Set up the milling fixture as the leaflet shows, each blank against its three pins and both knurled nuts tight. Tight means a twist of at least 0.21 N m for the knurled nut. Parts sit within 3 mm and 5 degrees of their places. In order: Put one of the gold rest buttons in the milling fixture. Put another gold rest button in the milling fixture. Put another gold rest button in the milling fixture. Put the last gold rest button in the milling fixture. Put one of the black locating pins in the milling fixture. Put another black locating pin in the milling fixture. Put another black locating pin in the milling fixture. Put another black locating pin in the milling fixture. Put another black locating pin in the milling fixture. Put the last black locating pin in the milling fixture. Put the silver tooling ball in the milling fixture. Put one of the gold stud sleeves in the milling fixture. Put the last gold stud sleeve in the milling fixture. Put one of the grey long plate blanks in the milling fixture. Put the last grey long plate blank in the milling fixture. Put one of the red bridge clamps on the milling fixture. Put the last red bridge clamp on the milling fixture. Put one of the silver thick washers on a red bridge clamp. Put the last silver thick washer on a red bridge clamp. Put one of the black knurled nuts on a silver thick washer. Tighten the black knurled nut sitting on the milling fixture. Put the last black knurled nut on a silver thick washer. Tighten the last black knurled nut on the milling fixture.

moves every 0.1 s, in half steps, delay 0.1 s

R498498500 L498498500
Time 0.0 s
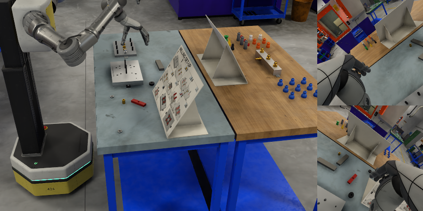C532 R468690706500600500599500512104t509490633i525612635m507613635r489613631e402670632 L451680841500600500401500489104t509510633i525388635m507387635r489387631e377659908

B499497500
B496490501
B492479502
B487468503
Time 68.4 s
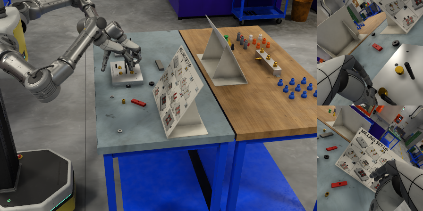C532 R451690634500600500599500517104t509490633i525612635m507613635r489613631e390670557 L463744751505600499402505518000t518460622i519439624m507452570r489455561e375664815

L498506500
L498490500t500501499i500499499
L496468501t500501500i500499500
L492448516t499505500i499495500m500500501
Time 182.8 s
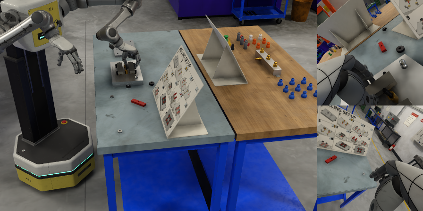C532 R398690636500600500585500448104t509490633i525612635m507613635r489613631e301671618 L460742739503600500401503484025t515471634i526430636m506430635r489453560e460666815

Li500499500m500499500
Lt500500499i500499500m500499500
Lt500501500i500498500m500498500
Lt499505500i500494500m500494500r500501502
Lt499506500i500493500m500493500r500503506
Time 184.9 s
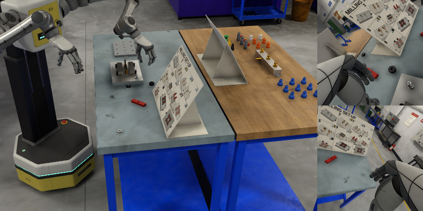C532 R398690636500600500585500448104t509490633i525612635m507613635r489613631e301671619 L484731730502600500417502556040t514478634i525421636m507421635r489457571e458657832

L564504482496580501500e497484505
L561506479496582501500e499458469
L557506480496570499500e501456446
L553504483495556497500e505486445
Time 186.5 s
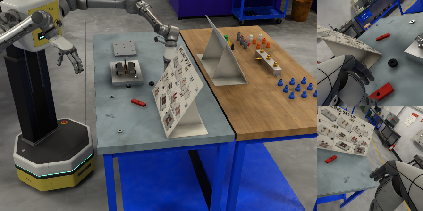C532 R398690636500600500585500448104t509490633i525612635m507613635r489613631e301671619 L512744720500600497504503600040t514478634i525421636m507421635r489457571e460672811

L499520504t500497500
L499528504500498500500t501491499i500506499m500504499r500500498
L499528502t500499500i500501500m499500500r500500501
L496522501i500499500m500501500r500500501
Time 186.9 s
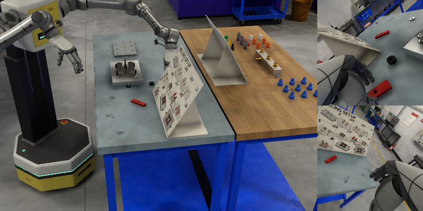C532 R398690636500600500585500448104t509490633i525612635m507613635r489613631e301671618 L512749720500600497503503600031t515472634i525426635m507424635r489457570e460675811

L497516503r500500501
hold
L499500502
hold
hold
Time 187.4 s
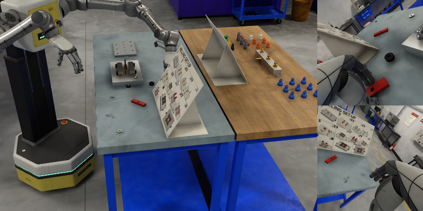C532 R398690636500600500585500448104t509490633i525612635m507613635r489613631e301671618 L512751720500600497503503600035t514475634i525424636m507424635r489457571e460677810

Lt500499500i500502500m500501500
Lt501495500i500506500m500504500
Lm500504500
Li500506500m500504500
Lt501496500i500506500m500504500
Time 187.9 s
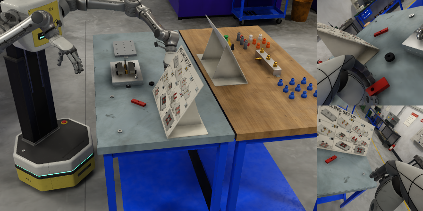C532 R398690636500600500585500448104t509490633i525612635m507613635r489613631e301671618 L512751721500600497503503600026t515471634i525430636m507428635r489457571e460677810

Li500506499m500504500
Lt501496500i500506499m500505500
Lt501496500i500500499m500505500
Lt500501500i500499500m500505500
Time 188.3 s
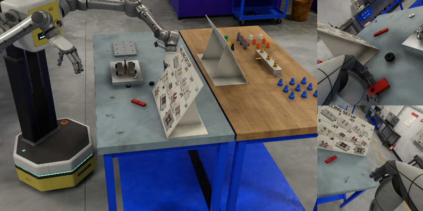C532 R398690636500600500585500448104t509490633i525612635m507613635r489613631e301671618 L512751720500600497503503600020t515470634i526434635m507433635r489457571e460676810

Lt500498500i500501500m499500500
Lt501493498i499504499m499502498r500500499
Lt501487497i499507499m500504498r500500497
L499496502t501484496i499507498m500506497r500500497
L498482500t501486496r500500497e500490492
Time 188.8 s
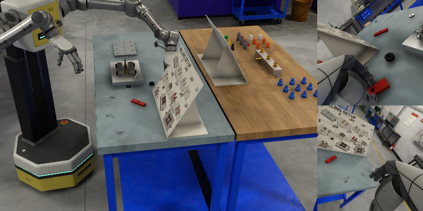C532 R398690636500600500585500448104t509490633i525612635m507613635r489613631e301671618 L512751721500600497503503600017t516468634i526435636m507434635r489457569e460677810

L494464501t501486496i499508497m499507497r500500497e503478495
L485442506t501486496r500500497e502462516
L469428516500498500500t501486496m500507498r500500497
L441420527500494500500t501486496r500499497
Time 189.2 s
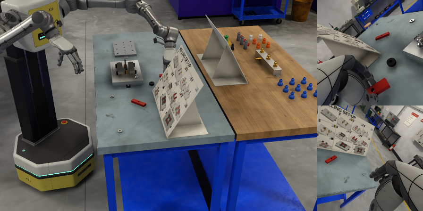C532 R398690636500600500585500448104t509490633i525612635m507613635r489613631e301671618 L509741722500600497502503600017t516468634i526435635m506434635r489457565e460668815

L413422538500492500500t501486496r500499497
L390436546500490500500t501486496r500499497e482416585
L380452550500488502500t501486496e474420580
L375468551499486502500t501486496r500499498
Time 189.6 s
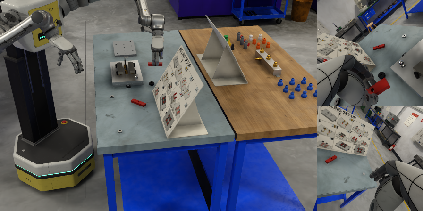C532 R398690636500600500585500448104t509490633i525612635m507613635r489613631e301671618 L488728730502600497495503600017t515468634i526435635m507434635r489455562e456650834

L373478552499488502500t501486496
L373486552500490502500t501486496r500498499
L380492548500490502500t501486496
L397500542t501486496
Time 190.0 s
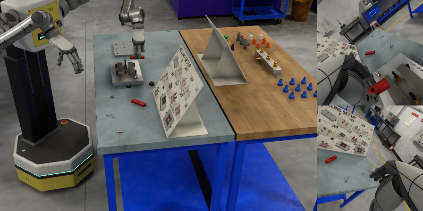C532 R398690636500600500585500448104t509490633i525612635m507613635r489613631e301671618 L463725740502600497486504599017t515468634i526435635m507434635r489453560e450647851

L421506532499496502500t501486496
L449516521t501486496
L472522511500500502500t501485496
L489516505t501486496
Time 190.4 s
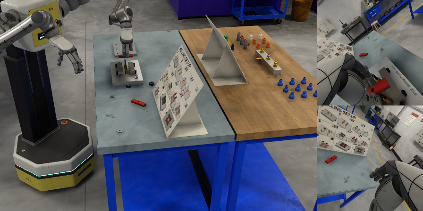C532 R398690636500600500585500448104t509490633i525612635m507613635r489613631e301671619 L451728745501600496484504599017t515468634i526435635m507434635r489453560e448651857

Lt500486496
L499498502t500485496
Lt500485496i499507498
L497498503t500485496
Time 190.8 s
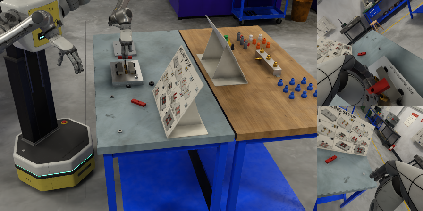C532 R398690636500600500585500448104t509490633i525612635m507613635r489613631e301671619 L451729745501600496484504599017t515468634i526435635m507434635r489453560e448652857

L498502500500498500500t500485496
L498506500t500486496
L498508500500498500500t500486496
L498506500t500486496
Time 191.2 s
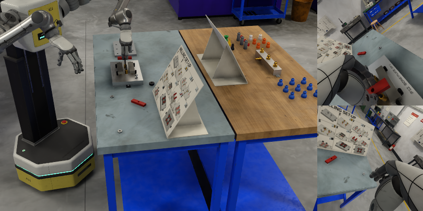C532 R398690636500600500585500448104t509490633i525612635m507613635r489613631e301671619 L450730745501600497483504598017t515468634i526435635m507434635r489453560e449653856

L498508500t500486496
L498508500t500486496m499507497
L499506502t500486496
Lt500486496
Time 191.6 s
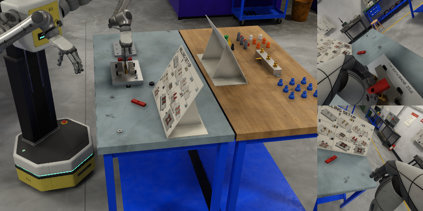C532 R398690636500600500585500448104t509490633i525612635m507613635r489613631e301671618 L451732745501600497483504598017t515468634i526435635m507434635r489453560e449654856

Lt500486496
Lt500486496
L497500503t500486496
L497506503t500486496
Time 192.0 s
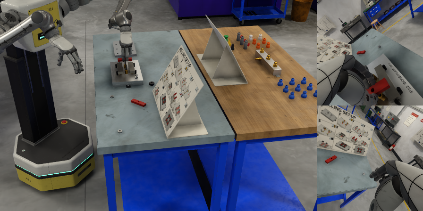C532 R398690636500600500585500448104t509490633i525612635m507613635r489613631e301671618 L451732745501600496483504598017t516468634i526435635m507434635r489453560e449654856

L498514500t500486496
L499520502t500486496
L497520503t500486496
L497516503t500486496
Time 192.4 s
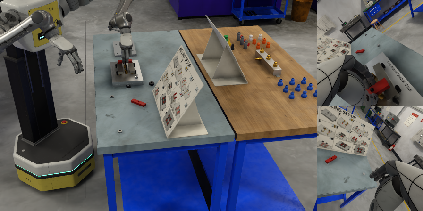C532 R398690636500600500585500448104t509490633i525612635m507613635r489613631e301671618 L451736745501600496483504598017t516468634i526435635m507434635r489453560e450657856

L499510502t500486496
Lt500486496
Lt500486496
Lt500486496
Lt500486496
L497500503t500489497i499506498m500505497
Lt500496499i500502499m500502499
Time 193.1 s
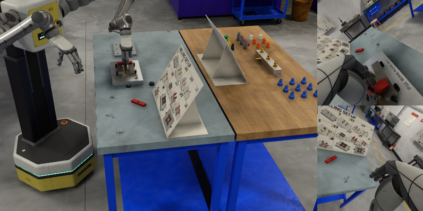C532 R398690636500600500585500448104t509490633i525612635m507613635r489613631e301671618 L451737745501600496483504598017t516468634i526435635m507434635r489453560e450659856

L498500500t500501500i500499500m500500501
Lm500499500
L499496502t500501500i500499500
L499484502i500499500m500499499e500482498
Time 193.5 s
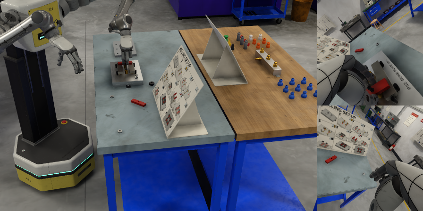C532 R398690636500600500585500448104t509490633i525612635m507613635r489613631e301671618 L451738745501600496483504598020t515470634i526433636m507433636r489453560e450659856

L498470500t500503500i500497500m500497500
L498452500t499506500i500492500m500492500r500501503
L499440502t499505500m500493500r500503506
L499432502t500502500i499495500r500503507
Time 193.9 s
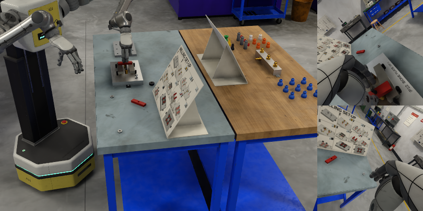C532 R398690636500600500585500448104t509490633i525612635m507613635r489613631e301671618 L451731745501600496483504598030t515474634i526428636m507427635r489454562e449652856

L498434500r500502507
L498456500t500499500
L498482500r500500503
Lr500500502
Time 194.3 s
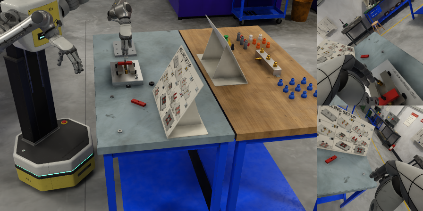C532 R398690636500600500585500448104t509490633i525612635m507613635r489613631e301671619 L450720745501600496483504598033t514474634i525425636m507425635r489457570e447646857

hold
hold
hold
B500499500
B501496502
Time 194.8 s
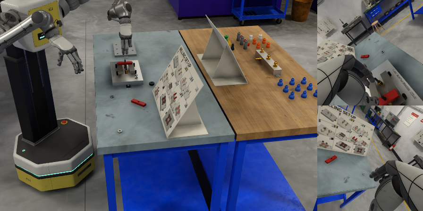C532 R398690636500600500585500448104t509490633i525612635m507613635r489613631e301671618 L450720745501600496483504598033t515474634i525425636m507425635r489457571e447646857

B502490504
B503485507
B505480509
B506475511
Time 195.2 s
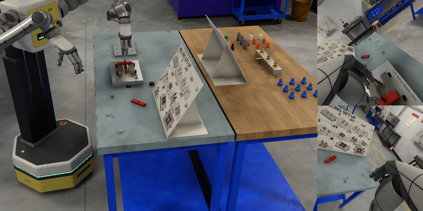C532 R399690634500600500586500449104t509490633i525612635m507613635r489613631e302671613 L449720743501600496481504598033t515474634i525425636m507425635r489457571e443646854

B507469514
B508465516
B509460518
B510456520
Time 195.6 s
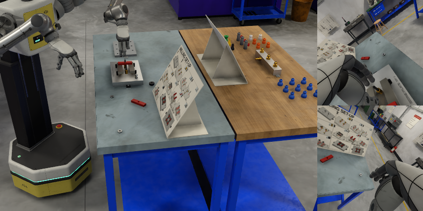C532 R400690624500600500588500453104t509490633i525612635m507613635r489613631e305671598 L446720736501600496477504597033t515474634i525425636m507425635r489457571e435646846

B511451522
B512447523
B513444525
B514441527
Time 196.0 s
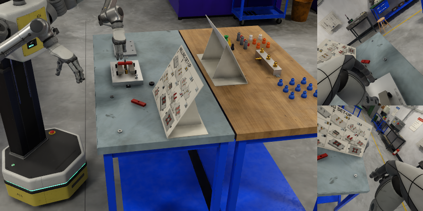C532 R403690610500600500591500458104t509490633i525612635m507613635r489613631e310671577 L442720724501600496471504596033t515474634i525425636m507425635r489457571e423646833

B515438528
B516435530
B517432531
B517429532
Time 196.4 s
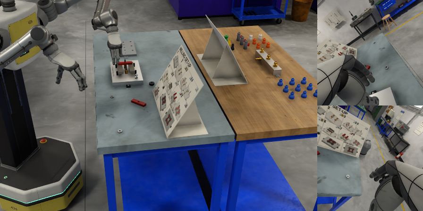C532 R409690592500600500594500466104t509490633i525612635m507613635r489613631e320671551 L438720709502600497463504593033t515474634i525425636m507425635r489457571e410646815

B517428532
B518427533
B518426534
B518425534
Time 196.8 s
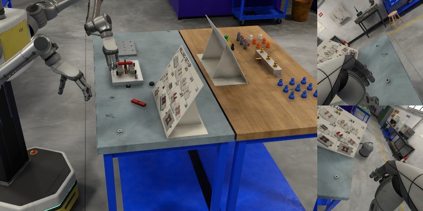C532 R417690571500600500597500475104t509490633i525612635m507613635r489613631e332671522 L435720691502600497454504589033t515474634i525425636m507425635r489457571e396646794

B518425534
B519424534
B519425534
B518426533
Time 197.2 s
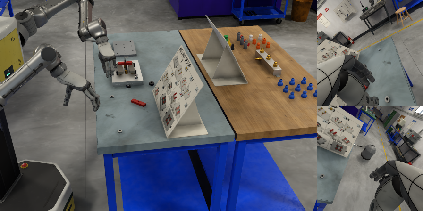C532 R428690552500600500599500485104t509490633i525612635m507613635r489613631e348671494 L433720672502600497446504584033t515474634i525425636m507425635r489457571e385646771

B517428533
B517429532
B517430532
B516432531
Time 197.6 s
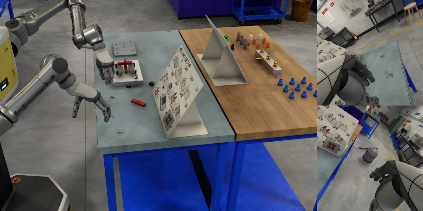C532 R440690534500600500600500495104t509490633i525612635m507613635r489613631e366671469 L434720654502600497438504578033t515474634i525425636m507425635r489457571e376646748

B515435529
B515439527
B514442526
B513445525
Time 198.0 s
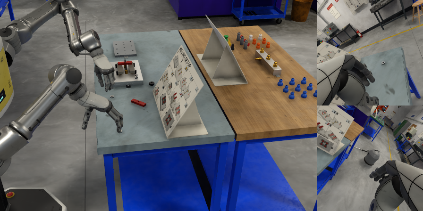C532 R452690518500600500600500503104t509490633i525612635m507613635r489613631e383671448 L435720638503600498431504573033t515474634i525425636m507425635r489457571e370646728

B512448524
B511453522
B510457519
B509462517
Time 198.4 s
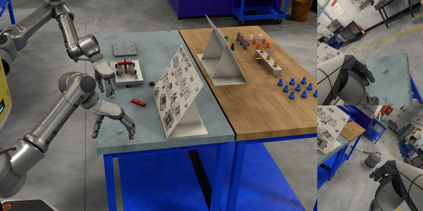C532 R462690508500600500599500510104t509490633i525612635m507613635r489613631e397671434 L438720626503600498427503568033t515474634i525425636m507425635r489457571e367646712

B508466515
B506471513
B505476511
B504481509
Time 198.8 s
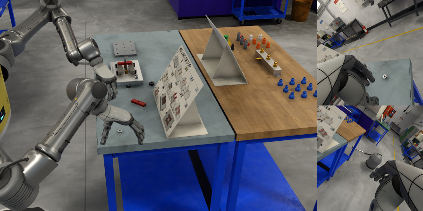C532 R469690501500600500599500514104t509490633i525612635m507613635r489613631e407671425 L440720618503600498424503565033t515474634i525425636m507425635r489457571e365646701

B503486506
B502492504
hold
hold
